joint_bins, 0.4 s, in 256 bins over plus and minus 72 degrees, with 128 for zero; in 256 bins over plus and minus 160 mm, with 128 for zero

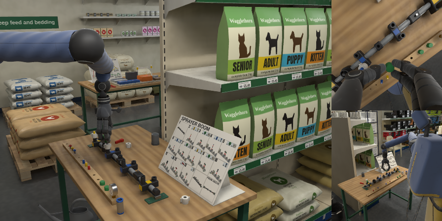R joints 73 99 -90 121 -77 -8 -73, 389 -680 1028, -5 -4 -100, -100 -7 5, 13, tips 0 -13 175, 15 22 178, -15 22 177. Torso joints 892. Base. Camera -946 -1318 1584, 93 23 -28, 24 -97 -1

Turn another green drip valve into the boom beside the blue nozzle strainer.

127 118 132 120 122 128 104 0 128 128 128 128 128 128 128 128 128 128 128 128 128
